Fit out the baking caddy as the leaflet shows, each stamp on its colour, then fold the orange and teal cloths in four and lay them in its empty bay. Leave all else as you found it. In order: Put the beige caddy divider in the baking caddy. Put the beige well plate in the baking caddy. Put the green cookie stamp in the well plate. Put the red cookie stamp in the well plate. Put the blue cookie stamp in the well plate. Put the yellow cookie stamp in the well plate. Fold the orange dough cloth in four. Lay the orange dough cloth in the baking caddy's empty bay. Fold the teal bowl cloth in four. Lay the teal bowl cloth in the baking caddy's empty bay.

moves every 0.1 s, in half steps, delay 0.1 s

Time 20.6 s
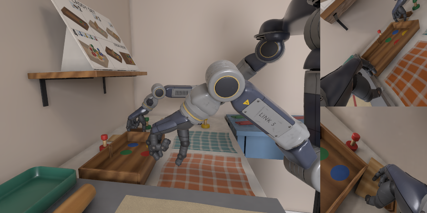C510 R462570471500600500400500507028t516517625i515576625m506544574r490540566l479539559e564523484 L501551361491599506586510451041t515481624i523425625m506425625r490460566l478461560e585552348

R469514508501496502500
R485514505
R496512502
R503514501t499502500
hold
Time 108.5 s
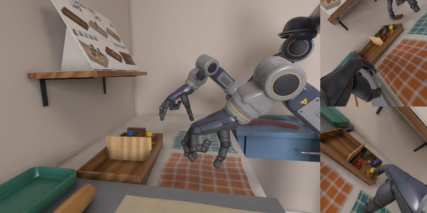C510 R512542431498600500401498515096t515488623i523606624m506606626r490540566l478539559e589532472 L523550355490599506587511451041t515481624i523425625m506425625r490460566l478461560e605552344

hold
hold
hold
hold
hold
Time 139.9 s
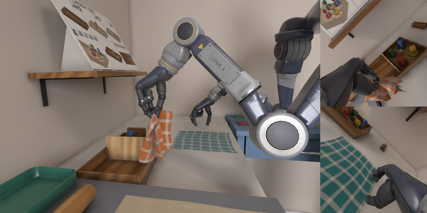C510 R550564487500600500400500507045t515517624i523577625m506577625r490540566l478540559e639550464 L487527384500600500596500472000t513466625i523453625m508451627r490457556l478458551e557530345

L454504502501482502500
L471502500498488501500
L487500500
L497498499501498502500
hold
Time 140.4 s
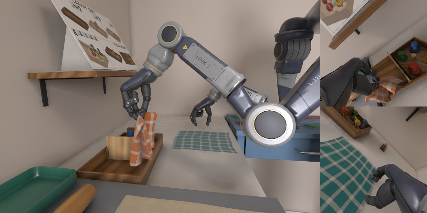C510 R550564487500600500400500507045t515517624i523577625m506577625r490540566l478540559e639550464 L480527385500600500598500482000t513466625i523453625m508451627r490457556l478458551e555527347

hold
hold
hold
hold
hold
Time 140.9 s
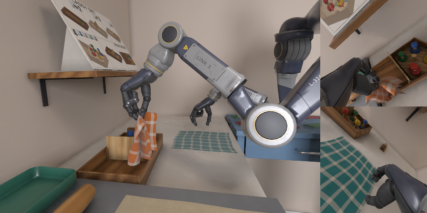C510 R550564487500600500400500507045t515517624i523577625m506577625r490540566l478540559e639550464 L480527384500600500598500482000t513466625i523453625m508451627r490457556l478458551e555527347

hold
hold
hold
hold
hold
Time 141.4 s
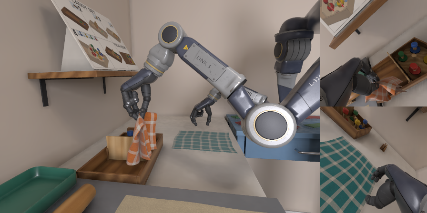C510 R550564487500600500400500507045t515517624i523577625m506577625r490540566l478540559e639550464 L480527384500600500598500482000t513466625i523453625m508451627r490457556l478458551e555527347

hold
hold
hold
hold
hold
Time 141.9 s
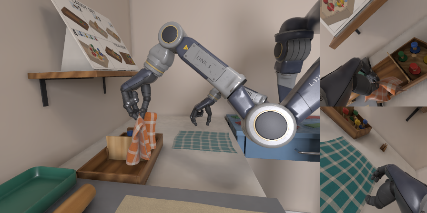C510 R550564487500600500400500507045t515517624i523577625m506577625r490540566l478540559e639550464 L480527384500600500598500482000t513466625i523453625m508451627r490457556l478458551e555527347

hold
hold
hold
hold
hold
hold
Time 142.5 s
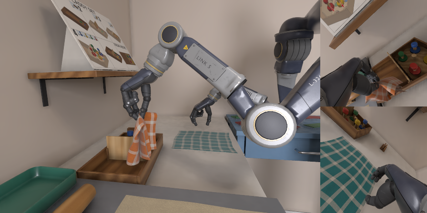C510 R550564487500600500400500507045t515517624i523577625m506577625r490540566l478540559e639550464 L480527384500600500598500482000t513466625i523453625m508451627r490457556l478458551e555527347

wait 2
L496502500
L487506502501500502500
L479516503500500504500
L479526503502500508500
L486538502503500510500
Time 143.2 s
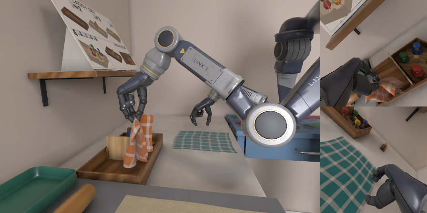C510 R550564487500600500400500507045t515517624i523577625m506577625r490540566l478540559e639550464 L475531385497600501598503482000t513466625i523453625m508451627r490457556l478458551e556528347

L493546499502500513500
L493550499502500514500
L487550502503500516500
L479550503504500518500
L473550504503500521500
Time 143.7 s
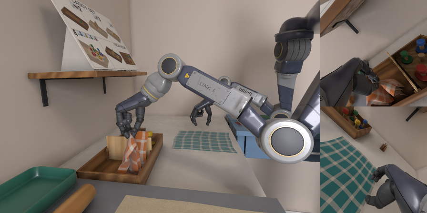C510 R550564487500600500400500507045t515517624i523577625m506577625r490540566l478540559e639550464 L471545386483599503597517482000t513466625i523453625m508451627r490457556l478458551e564536346

L470550503503500521500
L469548504505500520500
L469546504504498518500
L469542504502498519500
L469538506503500516500
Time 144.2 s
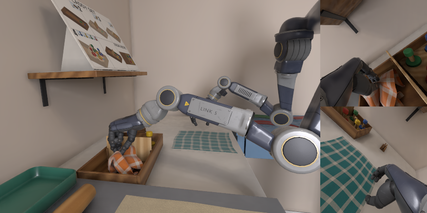C510 R550564487500600500400500507045t515517624i523577625m506577625r490540566l478540559e639550464 L461558388466594506592534483000t513466625i523453625m508451627r490457556l478458551e570540345

L469536506502500514500
L469532506502500514500
L473530504502500514500
L479522503503500512500
L487514502502500508500
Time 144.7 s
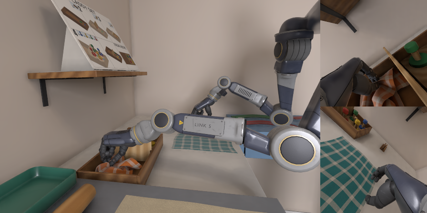C510 R550564487500600500400500507045t515517624i523577625m506577625r490540566l478540559e639550464 L452567390455589508587546484000t513466625i523453625m508451627r490457556l478458551e569540347

L496506500
hold
hold
hold
L505490497501500497500
L510476497499500494500
